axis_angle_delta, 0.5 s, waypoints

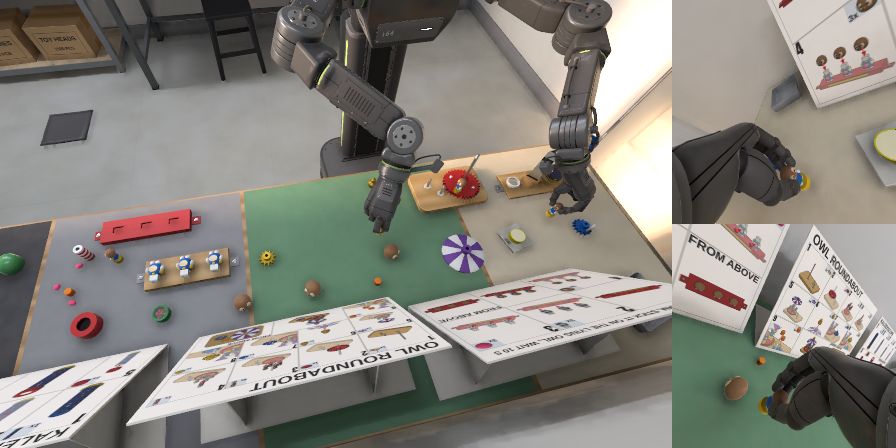R 665 -233 101, 0 0 -100, 81 -58 0, 13, tips 12 24 104, 20 48 105, 5 52 105, -8 35 48, -18 34 44. L 696 227 62, 0 0 -100, -83 -55 0, 14, tips 12 -24 104, 20 -49 106, 5 -52 106, -9 -35 47, -18 -35 43. Base. Camera 985 -435 726, -48 14 -87, 23 97 3

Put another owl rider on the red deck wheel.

right position: -5.3 8.8 1.9; rotation: 0.15 0.12 0.98 3.6; gripper: 0.1; thumb: 0.3 1.9 -0.7; index: -0.2 -0.8 -0.3; middle: 0.0 -0.9 -0.4; ring: 0.0 0.0 0.0; little: 0.0 0.0 0.0
left position: -0.3 -0.2 1.5; gripper: 0.0; thumb: 0.1 -1.2 -0.3; index: -0.1 0.6 -0.2; middle: -0.1 0.6 -0.3; ring: 0.0 0.1 0.1; little: 0.0 0.0 0.0
base: 0.0 0.0 0.0
